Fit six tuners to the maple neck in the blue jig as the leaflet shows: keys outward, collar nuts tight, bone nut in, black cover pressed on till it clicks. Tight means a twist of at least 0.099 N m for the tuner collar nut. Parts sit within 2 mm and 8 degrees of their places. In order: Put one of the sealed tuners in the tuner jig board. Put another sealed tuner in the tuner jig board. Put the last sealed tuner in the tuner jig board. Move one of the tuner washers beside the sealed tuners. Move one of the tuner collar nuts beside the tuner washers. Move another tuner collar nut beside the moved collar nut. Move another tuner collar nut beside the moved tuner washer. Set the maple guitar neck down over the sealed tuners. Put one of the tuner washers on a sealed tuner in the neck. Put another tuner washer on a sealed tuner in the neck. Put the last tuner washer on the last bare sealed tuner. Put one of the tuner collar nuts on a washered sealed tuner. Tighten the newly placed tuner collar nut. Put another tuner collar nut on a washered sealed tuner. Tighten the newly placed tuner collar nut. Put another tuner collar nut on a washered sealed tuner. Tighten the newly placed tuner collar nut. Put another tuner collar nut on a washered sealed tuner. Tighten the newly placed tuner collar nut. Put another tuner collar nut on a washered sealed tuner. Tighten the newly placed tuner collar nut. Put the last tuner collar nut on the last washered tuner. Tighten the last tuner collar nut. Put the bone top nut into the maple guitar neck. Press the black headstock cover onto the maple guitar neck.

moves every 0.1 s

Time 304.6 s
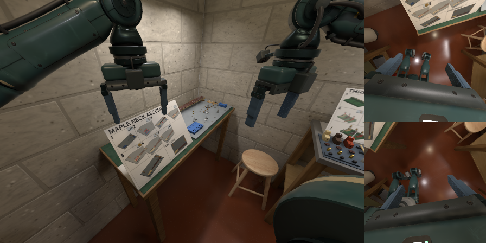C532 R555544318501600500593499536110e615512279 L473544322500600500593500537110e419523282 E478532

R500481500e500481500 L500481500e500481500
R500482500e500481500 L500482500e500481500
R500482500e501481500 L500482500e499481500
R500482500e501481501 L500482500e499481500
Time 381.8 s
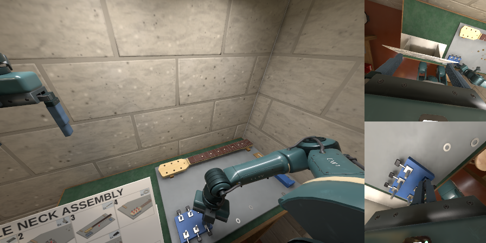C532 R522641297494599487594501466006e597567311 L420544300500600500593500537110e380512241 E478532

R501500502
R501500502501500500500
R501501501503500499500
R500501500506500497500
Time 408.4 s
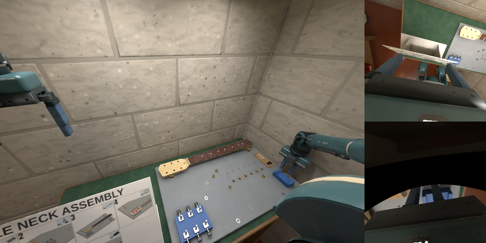C532 R640643353500600500542500409027e617554292 L420544300500600500593500537110e380512241 E478532

R500502500
hold
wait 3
R500501500500500500503
R499503501
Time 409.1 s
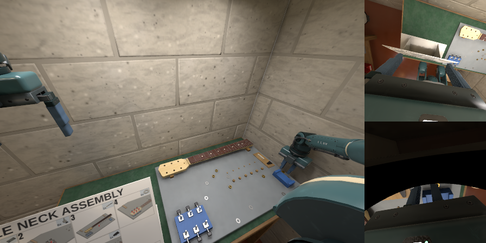C532 R640644353500600500542500409024e617554292 L420544300500600500593500537110e380512241 E478532

R499505501
R499506501500500500495
R500506500
R500506500
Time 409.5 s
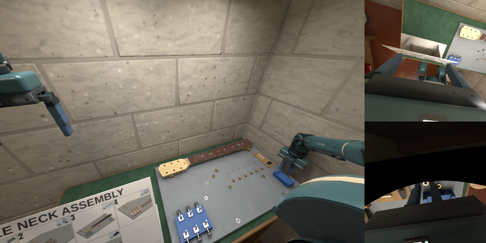C532 R640646354500600500542500409022e616555293 L420544300500600500593500537110e380512241 E478532

R500506500
R500506500
R500505500
R500505500
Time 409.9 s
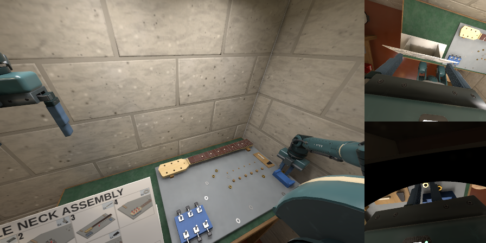C532 R640648354500600500542500409022e616557293 L420544300500600500593500537110e380512241 E478532

R500500500
hold
hold
hold
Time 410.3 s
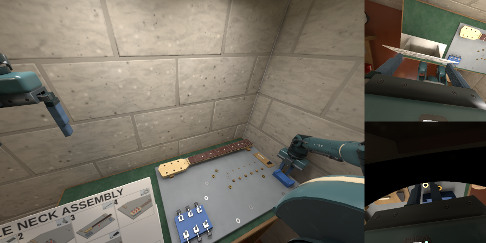C532 R640648354500600500542500409022e616556293 L420544300500600500593500537110e380512241 E478532

hold
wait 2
R500499500500500500487
hold
hold
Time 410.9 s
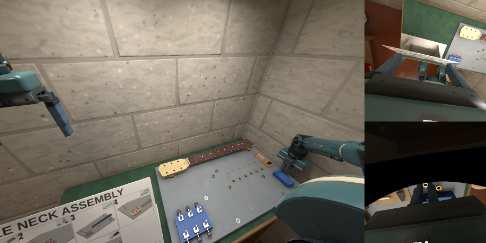C532 R640648354500600500542500409013e616556293 L420544300500600500593500537110e380512241 E478532

hold
R500500500500500500495
hold
R500500500500500500504
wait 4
R499494500
R498487500
R493477498
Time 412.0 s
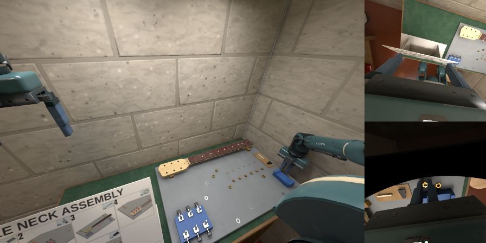C532 R639644354500600500542500409012e617555292 L420544300500600500593500537110e380512241 E478532

R485472495
R471470492
R459473489
R451478486500500501500
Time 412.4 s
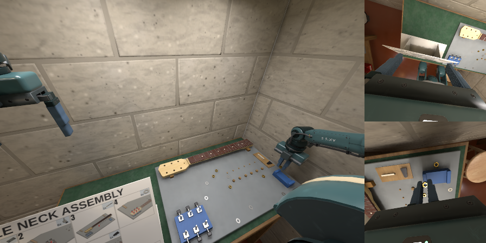C532 R626632350501600500542500409012e621545284 L420544300500600500593500537110e380512241 E478532

R448483486
R446488485
R445492485
R445495484
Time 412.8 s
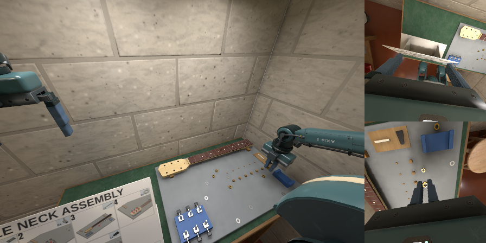C532 R604628344501600500542500409012e623541280 L420544300500600500593500537110e380512241 E478532

R445497485
R444501485
R445503485500500501500
R446507484
